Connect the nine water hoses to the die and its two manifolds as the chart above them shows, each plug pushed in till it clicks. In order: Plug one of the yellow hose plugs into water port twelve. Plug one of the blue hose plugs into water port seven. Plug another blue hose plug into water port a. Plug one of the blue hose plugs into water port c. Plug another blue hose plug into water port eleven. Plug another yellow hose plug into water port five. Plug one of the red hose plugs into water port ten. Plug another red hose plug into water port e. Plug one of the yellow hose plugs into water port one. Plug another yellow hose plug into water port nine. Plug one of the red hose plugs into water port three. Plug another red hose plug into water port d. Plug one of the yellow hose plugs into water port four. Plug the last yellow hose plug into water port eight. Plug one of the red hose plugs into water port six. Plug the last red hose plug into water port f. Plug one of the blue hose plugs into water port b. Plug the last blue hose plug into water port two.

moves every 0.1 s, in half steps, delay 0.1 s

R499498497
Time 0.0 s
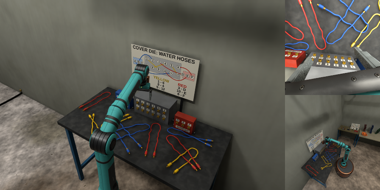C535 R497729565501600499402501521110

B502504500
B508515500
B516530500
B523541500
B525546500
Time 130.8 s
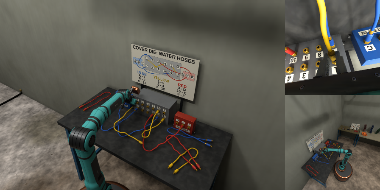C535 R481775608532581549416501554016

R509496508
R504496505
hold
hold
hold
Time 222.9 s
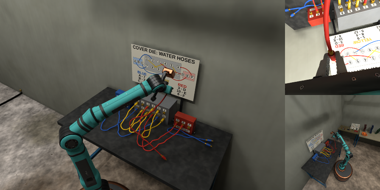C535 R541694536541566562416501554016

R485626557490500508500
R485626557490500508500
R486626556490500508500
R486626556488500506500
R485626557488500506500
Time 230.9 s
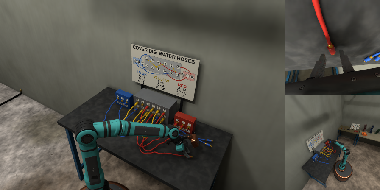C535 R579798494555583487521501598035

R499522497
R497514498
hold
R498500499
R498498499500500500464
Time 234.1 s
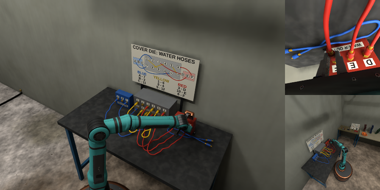C535 R581786542532582547416501555016

R498502499
hold
R498498499500498500500
R498496499
hold
hold
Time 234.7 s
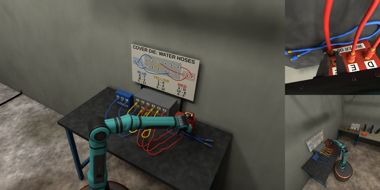C535 R582787542532582547416501554016

R499496502
R501496506
R503496509
R505496511
R505496511
R505496511
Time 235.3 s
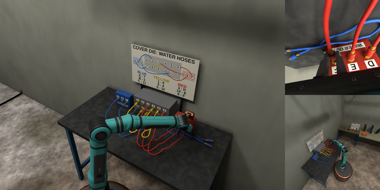C535 R582787543531582547416501554016

R505496511
R506496509
R506496509
R505496511
R506496512
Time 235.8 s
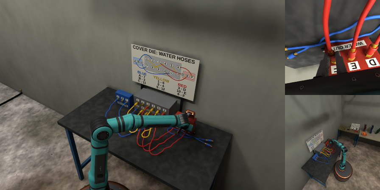C535 R584787546531582547416501554016

R508496513
R508496513
R508496513
hold
hold
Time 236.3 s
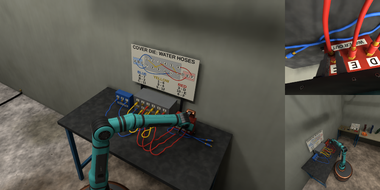C535 R585787547531583547416501554016

hold
R500496500
R498496496503502499519
hold
hold
R497496498501500498500
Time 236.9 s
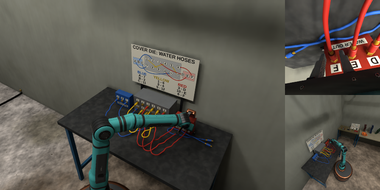C535 R585787547531583547416500554035

R495494497
R492478490
R489462480500504500500
R499452466500520500500
R516456455497538501500
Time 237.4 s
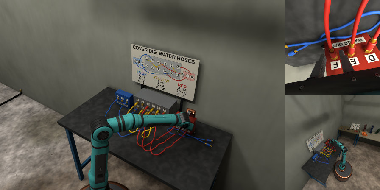C535 R584784545532582547417501555035

R539476454496556502500
R554494457495566504504
R560508461497572505500
R562510463497574505497
R561508464497576505500
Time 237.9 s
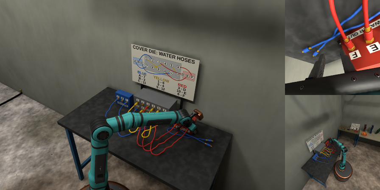C535 R594781536545585528447500585039

R563506465497576505500
R563506465497576505500
R564504464497574505500
R561502464497574505500
R558504465499572504500
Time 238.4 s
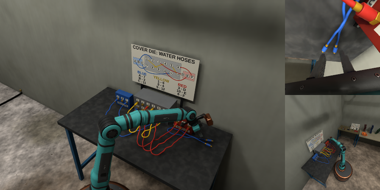C535 R607783528549587500499500600036

R550512469499564504500
R541524475499554504500
R526534484499534502500
R511538491
R501528496498506499500
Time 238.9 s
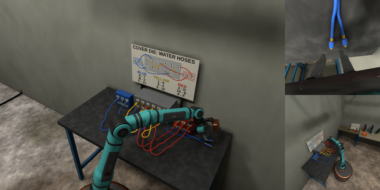C535 R617788523543589482538501593036

hold
hold
hold
hold
R499498497500500500492
R502502497
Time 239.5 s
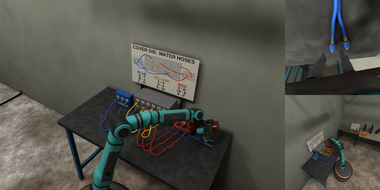C535 R617791523543588481539501592035

R505506496
R505508496
R505508496
R505506496500502500500
R505506496
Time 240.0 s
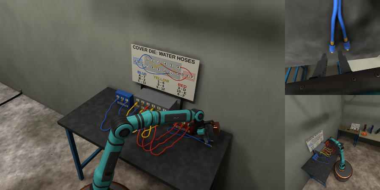C535 R618793522542589481539501592028

R506508495
R506508495
R505510496
R503510495
R503510495
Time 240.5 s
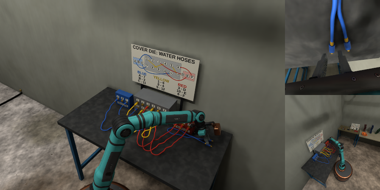C535 R620795522542589480540501592028

R503510495
R505510496500502500500
R505510496
R502510497
R499510497
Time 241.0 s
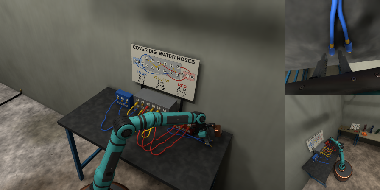C535 R621798521542589480541502591028

R499510497
R499512497
R499512497
R498512499
R498510499
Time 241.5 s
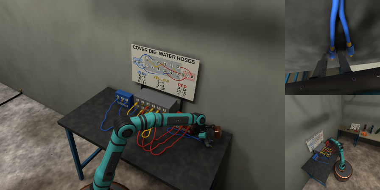C535 R621801521542589480541502591028

R497508501
hold
hold
hold
R498498499501500498472
hold
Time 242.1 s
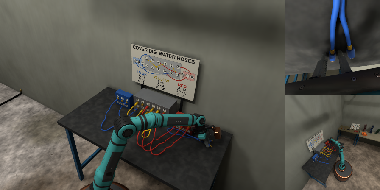C535 R621803521542589480541502591028

hold
hold
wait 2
R501478488
R500456476
R497426447
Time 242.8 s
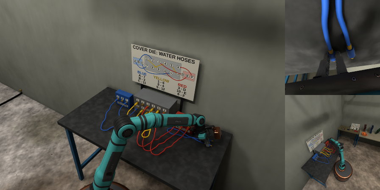C535 R622802520542588480541501591016

R491410421
R487404396
R485402381
R480396377498500499500
R477388385498498496500
